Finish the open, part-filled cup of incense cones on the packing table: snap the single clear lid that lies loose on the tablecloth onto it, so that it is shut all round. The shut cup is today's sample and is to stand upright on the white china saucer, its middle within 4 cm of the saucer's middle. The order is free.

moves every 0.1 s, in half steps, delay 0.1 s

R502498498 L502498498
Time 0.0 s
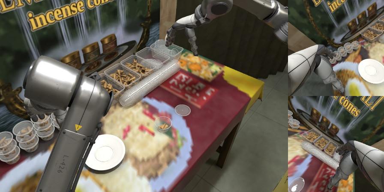C542 R532619452500600499426501567104t509490633i525612635m507613635r489613631e631598453 L442613351500600500574500433104t509510633i525388635m506387635r489387631e451625273

Ri499500500m500498500
Ri497500500m499479498r500489501
Ri494500500m498453484r499455493
Ri493500499m500442458r499437468
Rm501459454r500447443
Rm502483468r500476450
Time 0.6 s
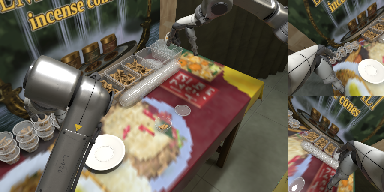C542 R532619452500600499426501567082t509490633i519612635m505564617r488567622e631598453 L442613351500600500574500433104t509510633i525388635m506387635r489387631e451625273

Rm501496487r501495477
Rm500499493r502500493
Rm500500495r501501497
R501508490t501505501i500491502
R504528474498500502500t501509501i499488502
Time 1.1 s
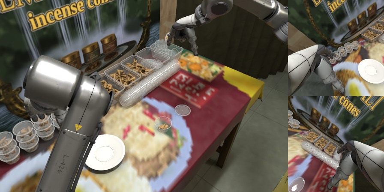C542 R532619452500600499426501567073t509490633i517612634m506547581r489543573e631598453 L442613351500600500574500433104t509510633i525388635m506387635r489387631e451625273

R507550456498500504500t502511500i500486501
R510564445498500504500t502510500i500488498
R508572438496500504500t502509499i500490495
R508576438494500504500t502510496i500496497
R508580442494500504500t502508494i500496495
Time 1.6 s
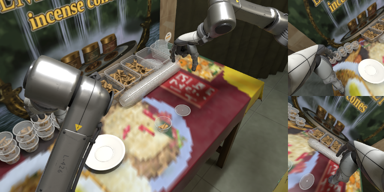C542 R533633441497600497426500568048t511505634i517592633m507547580r489544572e633603454 L442613351500600500574500433104t509510633i525388635m506387635r489387631e451625273

R508582444496500504500
R507586450496500506500t500503500i500497500
R509590459496500504500t501510499i501490498m500500497r500500497
R508588470496500504500t500501499i499500499m500500499r500499500
R505580482496498504500m500500501
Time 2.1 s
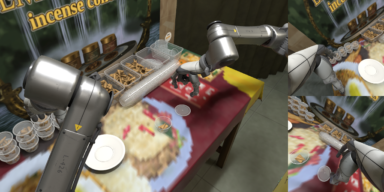C542 R535655428493600493426500568034t513516629i517585630m507547580r489544571e634614454 L442613351500600500574500433104t509510633i525388635m506387635r489387631e451625273

R503564492i499506500
R502544498m500500501
R502524500r500501500
R502510500
hold
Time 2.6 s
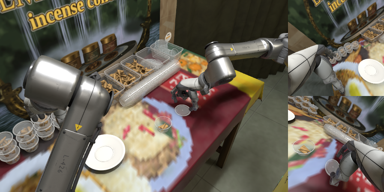C542 R535670426492599491426500567037t513514628i516588628m507547580r489543571e636622453 L442613351500600500574500433104t509510633i525388635m506387635r489387631e451625273

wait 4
R502496498
hold
hold
hold
R500506500
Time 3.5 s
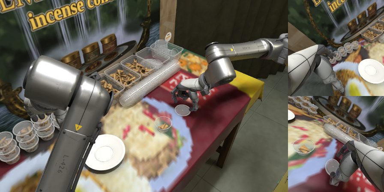C542 R535671426492599491426500567037t513514628i516588628m507547580r489544571e636622453 L442613351500600500574500433104t509510633i525388635m506387635r489387631e451625273

R502518502
R502526504
R502528504
R502522500
R502516498
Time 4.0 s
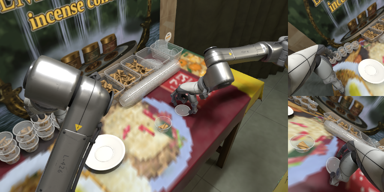C542 R535676427492599491426500567037t513514628i516588628m507547580r489544571e637625453 L442613351500600500574500433104t509510633i525388635m506387635r489387631e451625273

R502512498
R502512498
Ri500499500 L500500500
hold
Rt500503500i501495500m500500499r500500499
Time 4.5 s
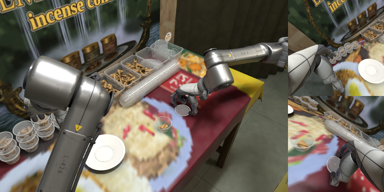C542 R535677426492599491426500567037t513514626i516588628m507547580r489544571e637626453 L442613351500600500574501433104t509510633i525388635m506387635r489387631e451625273

Rt500505500i501494500m500500496r500500497
Rt500505500
R502510498t500505500m500500497r500500497
Rm500500497r500500497
hold
Rm500500497r500501497
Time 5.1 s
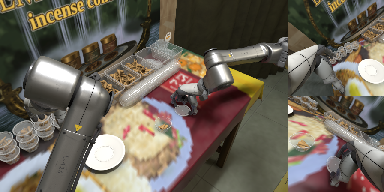C542 R535677427492599491426500567037t513514626i516587628m507547576r489544567e637626453 L442613351500600500574501433104t509510633i525388635m506387635r489387631e451625273

hold
Rm500501498r500501498
R500496500
R500488498
R500482496t500505500m500500499
R502476494t500503500i500497499
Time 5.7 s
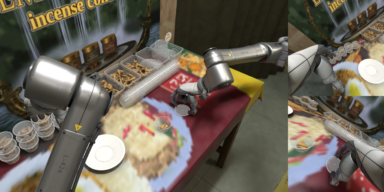C542 R535676427492599491426500567034t514516626i517585628m507548572r489545564e637625453 L442613351500600500574500433104t509510633i525388635m506387635r489387631e451625273

R500468496t500503500
R498460498t500503500
R492454493t500504499
R483450485
R468456466
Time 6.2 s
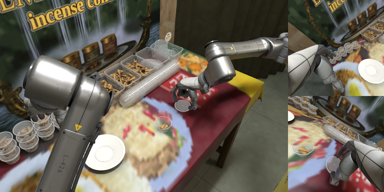C542 R534668426492599491426500567034t514516627i516585628m507548571r489545564e636621454 L442613351500600500574500433104t509510633i525388635m506387635r489387631e451625273

R454470445498500500500
R447486432
R447496432498502502500
R450500438
R458502447
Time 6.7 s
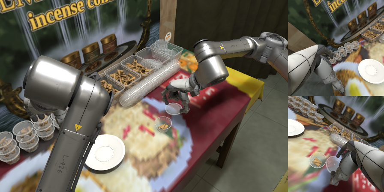C542 R523662412491599490426501568034t514516626i516585628m507548571r489545564e615621454 L442613351500600500574500433104t509510633i525388635m506387635r489387631e451625273

R467504458
R476504468
R487504479
hold
hold
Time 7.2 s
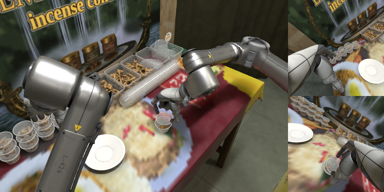C542 R514663402491599490427501568034t514516626i516585628m507548571r489545564e600623451 L442613351500600500574500433104t509510633i525388635m506387635r489387631e451625273

R502498500
hold
R500504500
R500514502
R500520502
R500522500
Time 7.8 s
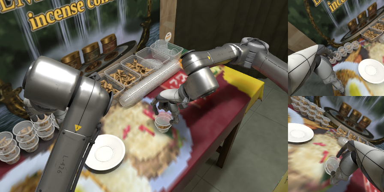C542 R514664402491599490427500568034t514516626i516585628m507548571r489545564e600624451 L442613351500600500574500433104t509510633i525388635m506387635r489387631e451625273

R502520500
R502514500
R502510500
R502510498
hold
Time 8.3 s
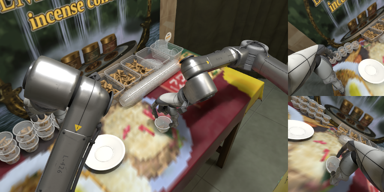C542 R514669403491599490427500568034t514516626i516585628m507548571r489545564e601627450 L442613351500600500574501433104t509510633i525388635m506387635r489387631e451625273

Rt499503500
Rt499503500
Rt499503500
R502508500t499504500
Rt499504500
Rt499504500
Rt499504500
Rt499504500
R502496500t499504500
R502490498t499504500
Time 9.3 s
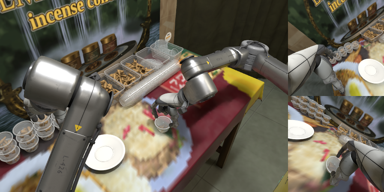C542 R514669403491599490427500568034t514516625i516586627m507548571r489545564e601627450 L442613351500600500574500433104t509510633i525388635m506387635r489387631e451625273

R500482498t499504499i501495499
R500474498t499504499
R500468498t499504499
R498466496t499504499i500496499
R487466491500496500500t499505499
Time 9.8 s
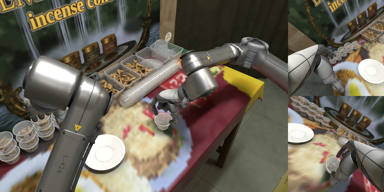C542 R513663402491599490427500568035t514516626i517585627m507548571r489545564e600624451 L442613351500600500574500433104t509510633i525388635m506387635r489387631e451625273

R469468482500492500500t499505499
R452472469500488500500t499504500
R435482457500486502500t499504500
R423490451500484502500t499504500
R419496450500484500500t499505499
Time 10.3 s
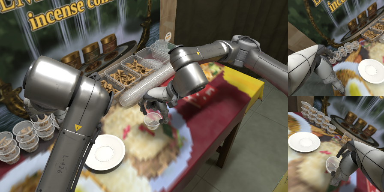C542 R501657395492599489421500561035t514516626i516585627m507548571r489545564e589620447 L442613351500600500574500433104t509510633i525388635m506387635r489387631e451625273

R417496452500482502500t499505499e429510461
R413496454500482502500t499505499e429512457
R411498454500482502500t499504499
R411502450500484502500t499504499
R420502446500484504500t499504499
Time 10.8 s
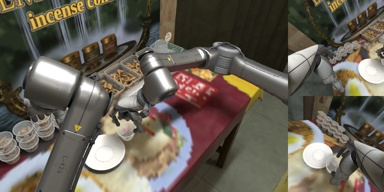C542 R478656383495599488412501547034t514516626i516585627m507548571r489545564e569620437 L442613351500600500574500433104t509510633i525388635m506387635r489387631e451625273

R431500451500484504500t499504500
R443502462500484504500t499504500
R454512473500486504500t499504499
R467518482498490502500t499505499
R483522491t499504499e489526485
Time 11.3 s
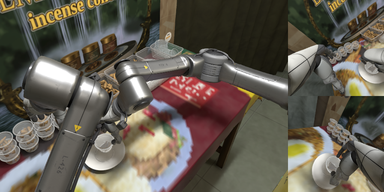C542 R462658372496599487406501535035t514516626i516585627m507548571r489545564e556620425 L442613351500600500574500433104t509510633i525388635m506387635r489387631e451624273

R494518496t499504499
Rt499504499
R502500500t499505499
R502498500500500502500t499505500
Rt499505500
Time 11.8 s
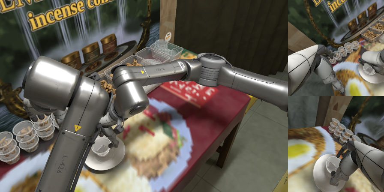C542 R460661371496599486406501534035t514516625i516585627m507548571r489545564e555623423 L442613351500600500574500433104t509510633i525388635m506387635r489387631e451625273

R504506504t499505500
R505516508t499504499
R505522512t499504499
R503520510t499504499
R502514506t499505499
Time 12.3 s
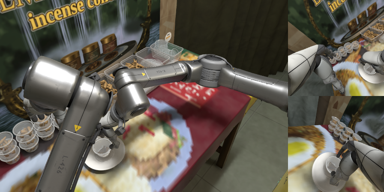C542 R461665373495599486406500534034t514516626i516585627m507548571r489545564e556625424 L442613351500600500574500433104t509510633i525388635m506387635r489387631e451625273

R502510500t499505499
Rt499504499
Rt499504499
Rt499504500
R502500500t499504500
Rt499504500
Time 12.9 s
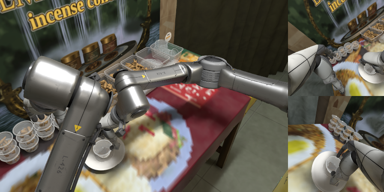C542 R460667373495599486406500534035t514516625i516585627m507548571r489545564e556626425 L442613351500600500574500433104t509510633i525388635m506387635r489387631e451625273

Rt499505499
Rt499504500i501497500
Rt500501500i500499500
Rt500499500i500500501
Rt500499501i500501501
Rt500498502i500502502
hold
Rt499496504i500504504
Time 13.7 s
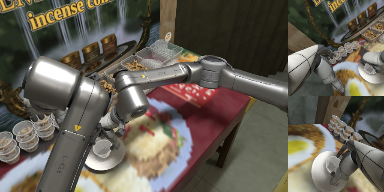C542 R460667373495599486406500534037t513514627i517586628m507548571r489545564e556626425 L442613351500600500574500433104t509510633i525388635m506387635r489387631e451625273

Rt498491507i500504507m500499503r500499502
Rt498494506i500509507m500499505r500499505
Rt499498503i500506504m500500506r500499506
Rt500501500i500502500m500500505
Rt500499500m500500504r500500503
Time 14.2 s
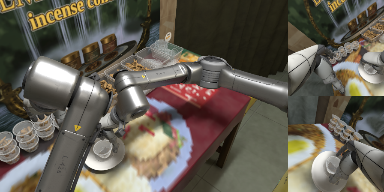C542 R460667373495599486406500534048t511507634i516597636m507547577r489544569e556626425 L442613351500600500574500433104t509510633i525388635m506387635r489387631e451625273

R504496500
R502488500t500499500
R502478500
R504464502
R508450507
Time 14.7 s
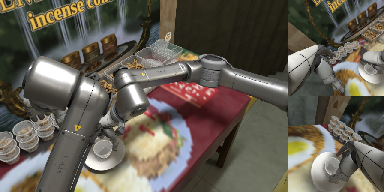C542 R460665373495599486406500534048t511506634i516595635m507547580r489544571e556625425 L442613351500600500574500433104t509510633i525388635m506387635r489387631e451625273

R517432513
R529422518e513464517
R536426527e522470524
R540438529e524478524
R534454524e523480520
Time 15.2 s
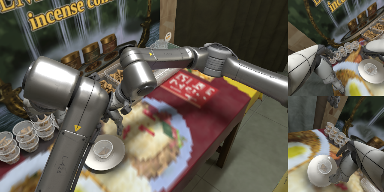C542 R466647378495599486406500534049t511506634i516595635m507547580r489544571e559617429 L442613351500600500574500433104t509510633i525388635m506387635r489387631e451625273

R527470518
R515480509
hold
hold
hold
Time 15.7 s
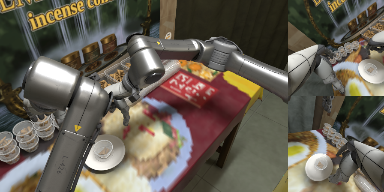C542 R471642381495599486406500534049t511506634i516595635m507547580r489544571e564613433 L442613351500600500574500433104t509510633i525388635m506387635r489387631e451624272

hold
hold
R504498500
hold
R504498500
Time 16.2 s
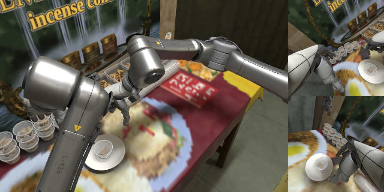C542 R471642381495599486406500534049t511506634i516595635m507547580r489544571e564613432 L442613351500600500574500433104t509510633i525388635m506387635r489387631e451624272

hold
hold
hold
hold
hold
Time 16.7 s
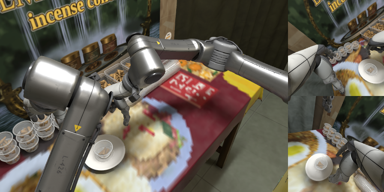C542 R471642381495599486406500534049t511506634i516595635m507547580r489544571e564613433 L442613351500600500574500433104t509510633i525388635m506387635r489387631e451624272

done
